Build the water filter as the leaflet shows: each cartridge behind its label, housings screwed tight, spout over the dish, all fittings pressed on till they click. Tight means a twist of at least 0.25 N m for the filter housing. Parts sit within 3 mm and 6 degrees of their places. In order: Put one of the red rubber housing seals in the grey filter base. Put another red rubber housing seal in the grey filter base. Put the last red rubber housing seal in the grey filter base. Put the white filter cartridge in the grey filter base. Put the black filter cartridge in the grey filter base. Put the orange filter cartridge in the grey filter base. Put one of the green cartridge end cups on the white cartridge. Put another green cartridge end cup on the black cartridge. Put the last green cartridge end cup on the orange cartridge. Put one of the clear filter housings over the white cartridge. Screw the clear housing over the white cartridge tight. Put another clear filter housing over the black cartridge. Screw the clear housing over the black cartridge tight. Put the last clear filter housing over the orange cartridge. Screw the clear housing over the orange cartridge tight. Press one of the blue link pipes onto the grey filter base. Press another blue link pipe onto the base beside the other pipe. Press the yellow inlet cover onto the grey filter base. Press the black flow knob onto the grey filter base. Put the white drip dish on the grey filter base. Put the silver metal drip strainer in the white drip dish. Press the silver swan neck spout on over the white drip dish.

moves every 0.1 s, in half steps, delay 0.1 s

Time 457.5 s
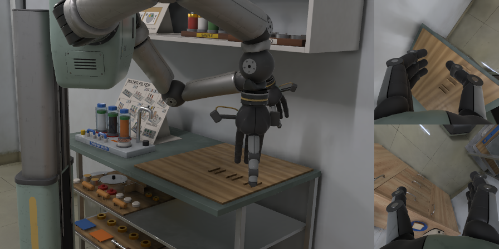C513 R533580498499600500503500600126t500425645i523574647m500574647r477574647e486478450 L582587660539588528476539411038t500529645i523473646m500473647r477473646e484567668

B469526499
B466529500
B462532500
B459534499
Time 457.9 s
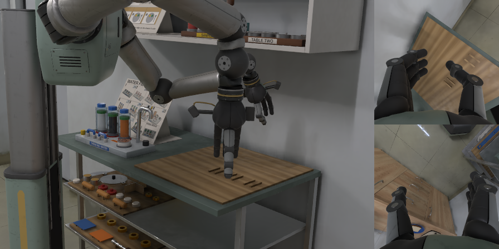C513 R520580509499600500504500600126t500425645i523574647m500574647r477574647e473478462 L569587671539588528476539411038t500529645i523473646m500473647r477473646e471567679

B455538499
B452540500
B449542500
B448543499
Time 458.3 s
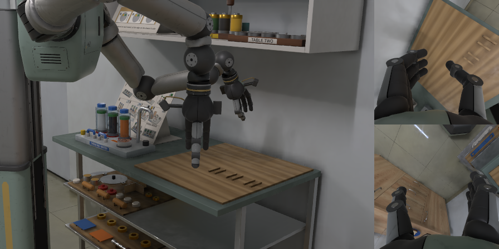C513 R501580526498600500504500600126t500425645i523574647m500574647r477574647e454478478 L551587688539588528475539411038t500529645i523473646m500473647r477473646e452567696

B447544499
B446545499
B444547499
B445547499
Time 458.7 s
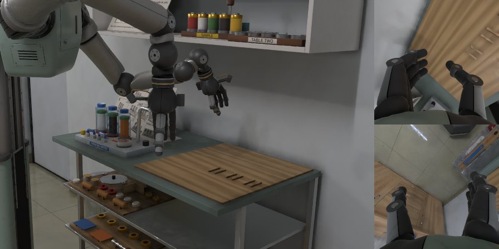C513 R478580546499600500504500600126t500425645i523574647m500574647r477574647e431478499 L528587708539588528475539411038t500529645i523473646m500473647r477473646e430567716

B444547500
B443547500
B446545499
B447545499
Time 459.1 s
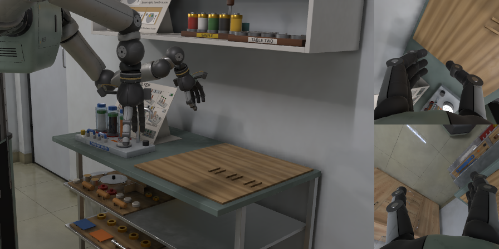C513 R454580568499600500504500600126t500425645i523574647m500574647r477574647e407478520 L505587730539588528475539411038t500529645i523473646m500473647r477473646e406567737

B448544499
B449543499
B451541499
B455537500
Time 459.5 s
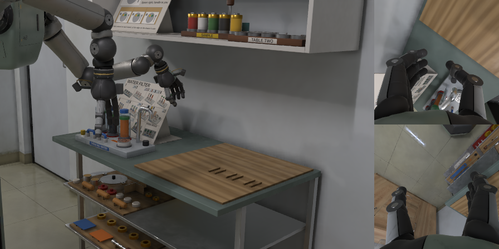C513 R432580588498600500504500600126t500425645i523574647m500574647r477574647e385478540 L483588749539588528475539412038t500529645i523473646m500473647r477473646e385567757

B458535500
B461533499
B464530499
B467527500
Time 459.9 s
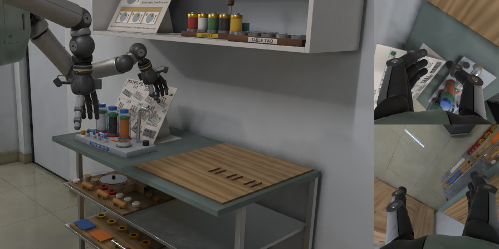C513 R413580604499600500505500600126t500425645i523574647m500574647r477574647e367478557 L465587766539588528475539411038t500529645i523473646m500473647r477473646e367567774

B471524500
B476520500
B480517500
B485513500
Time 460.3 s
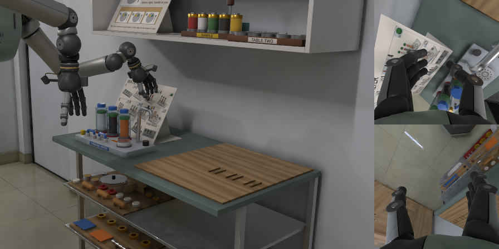C513 R401579616499600500505500600126t500425645i523574647m500574647r477574647e354478568 L452587777539588528475539411038t500529645i523473646m500473647r477473646e354567785

B489509499
B494505500
hold
hold
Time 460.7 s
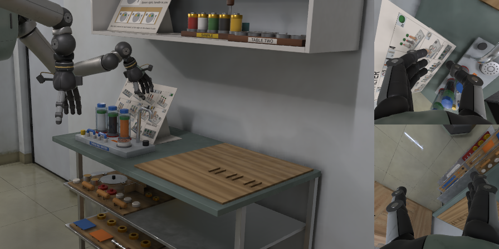C513 R396580620499600500505500600126t500425645i523574647m500574647r477574647e349478573 L448587781539588527474539412038t500529645i523473646m500473647r477473646e350567789

hold
hold
hold
hold
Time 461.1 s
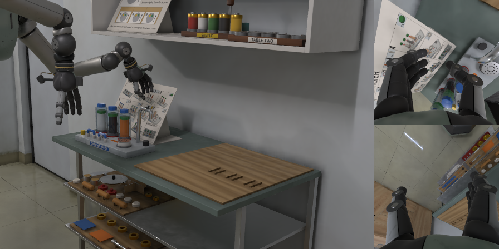C513 R397580620498600500505500600126t500425645i523574647m500574647r477574647e349478572 L448587781539588528475539412038t500529645i523473646m500473647r477473646e349567790

hold
hold
hold
R497496500 L497496500
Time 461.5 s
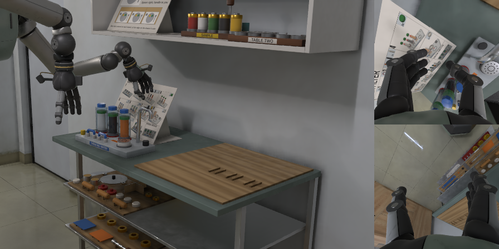C513 R396580620499600500505500600126t500425645i523574647m500574647r477574647e349478572 L447587781539588528475539412038t500529645i523473646m500473647r477473646e349567790

R497484500e503486502 L497484500e503486495
R497468500e503470502 L497468500e503470495
R497454500e503458502 L497452500e505458496
R496446502e502456501 L497446500e506454499
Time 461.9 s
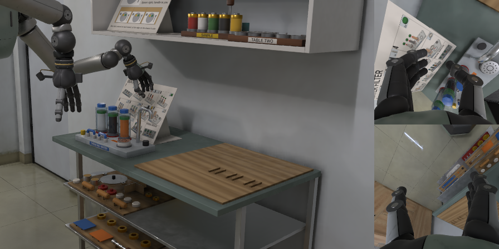C513 R396576620499600500505500600126t500425645i523574647m500574647r477574647e349475572 L448584781539588528475539412038t500529645i523473646m500473647r477473646e350564790

R499450502e503456502 L497450500e505456496
R499456502e505458503 L497456500e503458495
R497458500e505460503 L499458502e503460495
R497462500e505462503 L499462502e502462494
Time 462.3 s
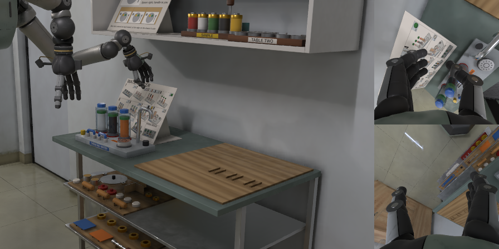C513 R396566620499600500505500600126t500425645i523574647m500574647r477574647e349465572 L447573781539588528475539412038t500529645i523473646m500473647r477473646e350554791

R497474500e508468503 L497474500e498468489
hold
L497498500
hold
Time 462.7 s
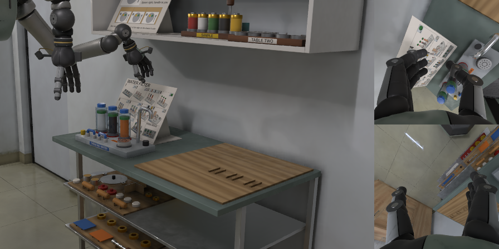C513 R396560620499600500505500600126t500425645i523574647m500574647r477574647e349459572 L447568781539588528475539412038t500529645i523473646m500473647r477473646e349547790

hold
hold
L492502477503510507500
R497498500 L491508450506520516500
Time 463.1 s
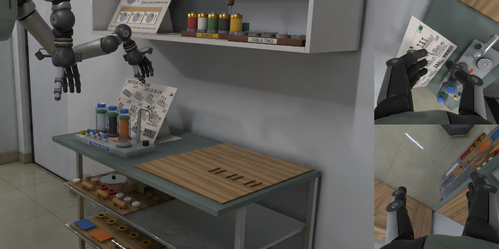C513 R396560620499600500505500600126t500425645i523574647m500574647r477574647e349459572 L448568781539588528475539412038t500529645i523473646m500473647r477473646e349547790

L502518431506526526500
L514530424505528535500
L525544420498528540500
L528554422493528541500
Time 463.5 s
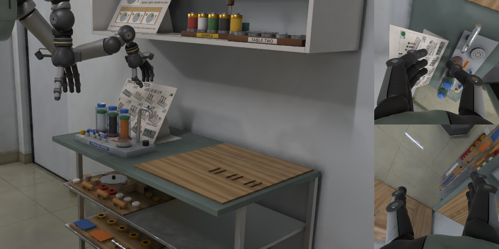C513 R396560620499600500505500600126t500425645i523574647m500574647r477574647e349459572 L448573768527593525452536420038t500529645i523473646m500473647r477473646e356546782

L515554430491524530500
L500550444492518519500
L494540464494512508500
L494530481496506502500
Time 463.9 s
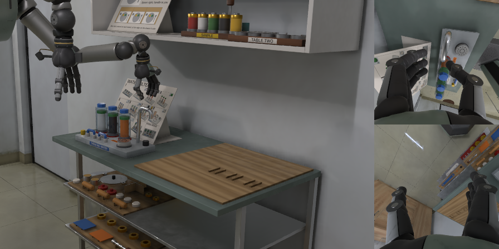C513 R397561620498600500505500600126t500425645i523574647m500574647r477574647e349459572 L452585752507598517432517429038t500529645i523473646m500473647r477473646e364544763

L495518494
L498506499
L499500502
hold
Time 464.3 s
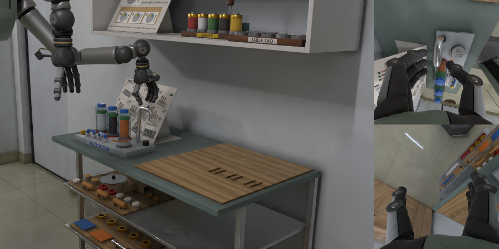C513 R396560620499600500505500600126t500425645i523574647m500574647r477574647e349459572 L451590749506599516430515430038t500529645i523473646m500473647r477473646e363544760

hold
hold
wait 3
L497498505
hold
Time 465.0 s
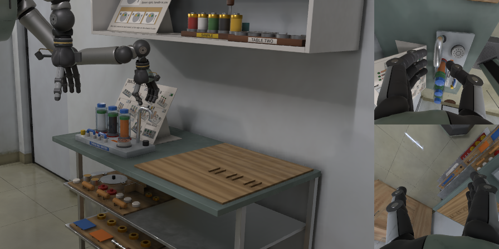C513 R396560620499600500505500600126t500425645i523574647m500574647r477574647e349459572 L451590749506599516430515430038t500529645i523473646m500473647r477473646e363544760

hold
hold
L501516506498500499500
L501534508
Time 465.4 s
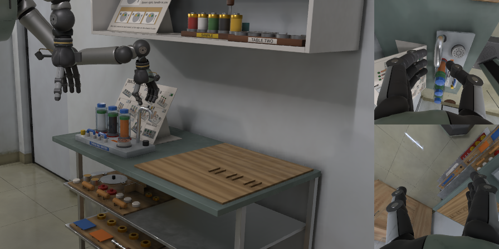C513 R396560620499600500505500600126t500425645i523574647m500574647r477574647e349459572 L451589750506599516430515430038t500529645i523473646m500473647r477473646e363545760

L500540507
L498536503
L497520500
hold
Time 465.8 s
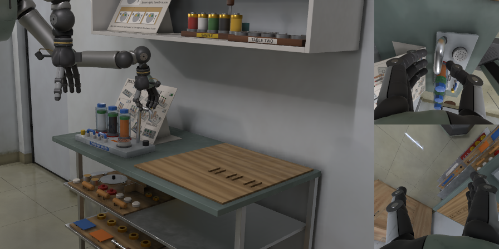C513 R396560620499600500505500600126t500425645i523574647m500574647r477574647e349459572 L452597751506599515430515430038t500529645i523473646m500473647r477473646e361546758

L498498503
hold
L498498503
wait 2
Lt500497500i500503500m500504500r500503500
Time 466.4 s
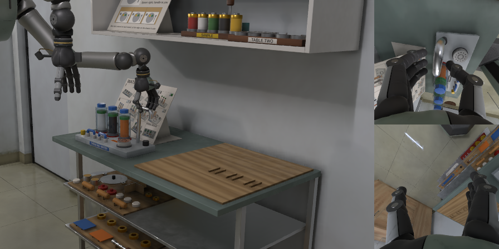C513 R396560620499600500505500600126t500425645i523574647m500574647r477574647e349459572 L452598751506599515430515430038t500529645i523473646m500473647r477473646e361546757

Lt500495500i500504500m500505500r500505500
Lm500505500
Lt500495500i500504500m500505500r500505500
Lt500495500i500504500m500505500r500505500
Lt500495500i500504500m500505500r500505500
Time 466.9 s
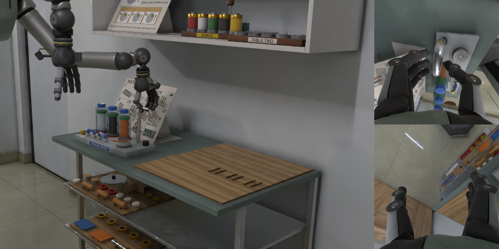C513 R396560620499600500505500600126t500425645i523574647m500574647r477574647e349459572 L452598751506599515430515430028t500524645i523477646m500478647r477478646e361546757

Lt500495500i500504500m500505500r500505500
Lt500495500i500504500m500505500r500505500
Lt500495500i500504500m500505500r500505500
Lt500495500i500504500m500505500r500505500
